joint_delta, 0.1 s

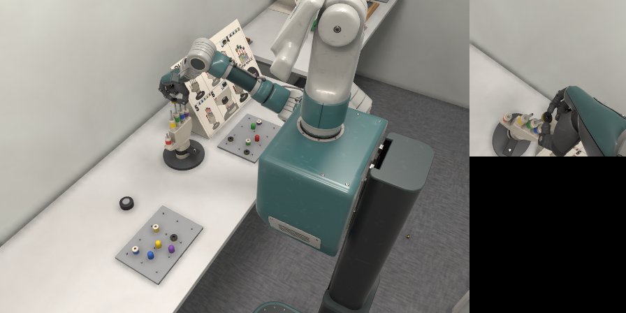R joints 32 37 -15 102 34 -86 20, 595 -266 1010, 0 1 -100, 100 -2 0, 9, tips 17 29 107, 18 62 107, 6 44 67, -9 41 60, -21 40 54. Torso joints 778. Base. Camera -84 523 1809, 35 -60 -71, -86 -50 0

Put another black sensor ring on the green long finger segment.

R506498495492502491498498t500501499i500497500m500500500r500500500l500500500 B500500500
